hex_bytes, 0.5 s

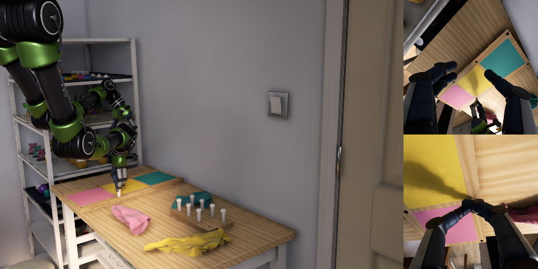R -355 543 1549, -4 100 -3, 60 0 -80, 0, tips 0 -7 143, 12 -6 139, -12 15 147. L -376 399 1830, 0 100 0, 99 0 -14, 50, tips 0 34 145, 12 -33 146, -12 -33 146. Base. Camera 1383, -1 21 98, 100 3 0

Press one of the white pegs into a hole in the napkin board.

8008008008008008001158003C18D2800BFD89B800BAA8AA8008008008008008009A4800800800800800800800800800800800800
